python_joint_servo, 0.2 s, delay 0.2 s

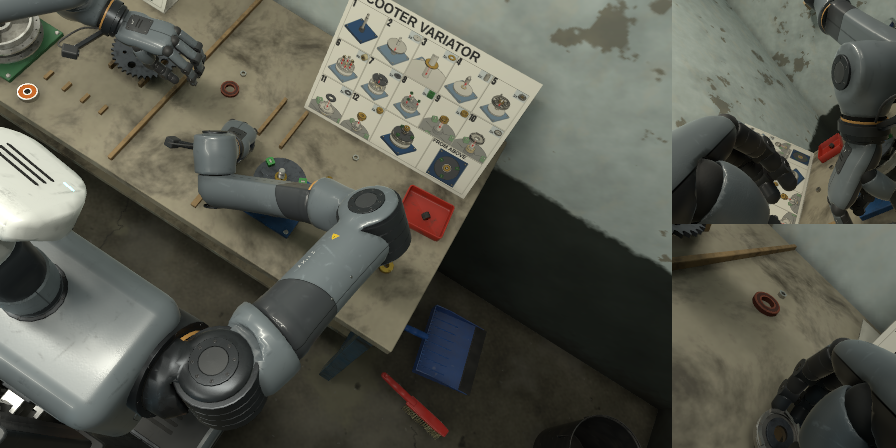R joints 85 31 -110 107 33 -60 111, 513 73 21, 0 0 -100, 98 18 0, 35, tips 16 20 123, 26 72 124, 6 71 125, -13 41 58. L joints 23 82 -26 111 145 -45 -70, 519 190 186, 16 -51 -84, -25 81 -54, 31, tips 17 -23 123, 26 -70 124, 6 -71 125, -15 -71 121. Torso joints 664. Base. Camera 23 -277 1106, 41 7 -91, 52 -84 17
right.servo_j([1.486, 0.542, -1.919, 1.870, 0.569, -1.051, 1.938])
right.gripper.move(0.035)
right.move_thumb(0.016, 0.020, 0.123)
right.move_index(0.026, 0.072, 0.124)
right.move_middle(0.006, 0.071, 0.125)
right.move_ring(-0.013, 0.041, 0.058)
left.servo_j([0.406, 1.434, -0.447, 1.933, 2.531, -0.793, -1.225])
left.gripper.move(0.031)
left.move_thumb(0.017, -0.023, 0.123)
left.move_index(0.026, -0.070, 0.124)
left.move_middle(0.006, -0.071, 0.125)
left.move_ring(-0.015, -0.071, 0.121)
torso.move(0.664)
base.move(0.000, 0.000, 0.000)

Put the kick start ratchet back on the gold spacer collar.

right.servo_j([1.560, 0.591, -1.896, 1.944, 0.641, -1.068, 1.919])
right.gripper.move(0.020)
right.move_thumb(0.017, 0.031, 0.122)
right.move_index(0.026, 0.068, 0.124)
right.move_middle(0.006, 0.065, 0.124)
right.move_ring(-0.013, 0.041, 0.057)
left.servo_j([0.409, 1.441, -0.442, 1.937, 2.535, -0.795, -1.219])
left.move_thumb(0.017, -0.023, 0.124)
left.move_middle(0.006, -0.070, 0.125)
torso.move(0.660)
